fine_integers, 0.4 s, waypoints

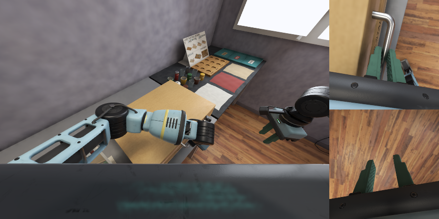R 313 -427 1012, 0 0 -100, 99 -16 0, 33. L 352 -149 905, 35 -7 -93, -69 -70 -20, 12. Base. Head 0 49. Camera 92 0 1438, 66 0 -75, 0 -100 0
31331,-42655,101244,23941,20297,61,3301,35245,-14911,90493,-27753,11946,-5454,1171,0,0,0,16,8507

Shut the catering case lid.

31344,-42635,101257,23938,20298,60,3301,35139,-14811,90030,-27806,11963,-5339,2571,-4,-23,1,18,8505
